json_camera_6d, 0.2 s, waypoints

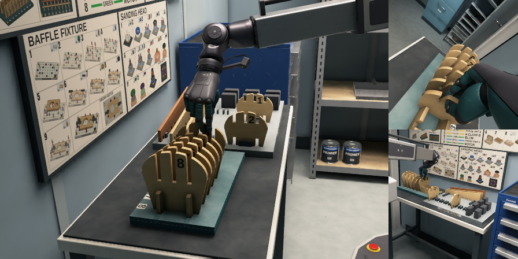R 32 -8 1048, 0 93 36, -33 34 -88, 4, tips 15 38 121, 24 56 122, 6 58 122, -8 29 64, -16 31 57. Base. Camera 518, -4 -93 -36
{"arm": {"position": [0.032, -0.008, 1.048], "rotation": [0.944, 0.121, -0.307, -0.330, 0.342, -0.880], "gripper": 0.004, "thumb": [0.015, 0.038, 0.121], "index": [0.024, 0.056, 0.122], "middle": [0.006, 0.058, 0.122], "ring": [-0.008, 0.029, 0.064], "little": [-0.016, 0.031, 0.057]}, "base": [0.000, 0.000, 0.000]}

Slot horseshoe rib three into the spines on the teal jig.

{"arm": {"position": [0.032, -0.004, 1.050], "rotation": [0.944, 0.121, -0.307, -0.330, 0.342, -0.880], "gripper": 0.000, "thumb": [0.018, 0.057, 0.114], "index": [0.022, 0.048, 0.119], "middle": [0.005, 0.048, 0.117], "ring": [-0.008, 0.029, 0.063], "little": [-0.016, 0.031, 0.058]}, "base": [0.000, 0.000, 0.000]}
